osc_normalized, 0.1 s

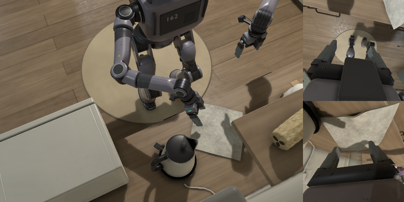R 610 -127 942, 41 31 -86, -78 61 -15, 83. L 458 185 1070, 0 0 -100, 0 -100 0, 94. Camera 979 -524 2121, -41 17 -90, 42 91 -2

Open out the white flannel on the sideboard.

[-0.033, -0.020, 0.000, 0.040, 0.067, -0.042, -0.78, 0.000, 0.000, 0.000, 0.000, 0.000, 0.000, -1.00]
